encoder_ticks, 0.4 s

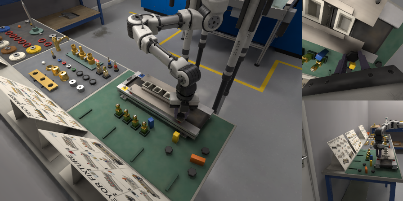R joints 41 91 -96 117 88 -85 -139, 656 126 100, 0 0 -100, -58 82 0, 33. Torso joints 682. Base. Camera 1120 324 715, -54 -42 -73, -61 79 0
2517,3079,958,3379,3048,1082,462,33,682,0,0,2048

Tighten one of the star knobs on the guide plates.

2518,3066,960,3377,3040,1075,910,29,684,0,0,2048
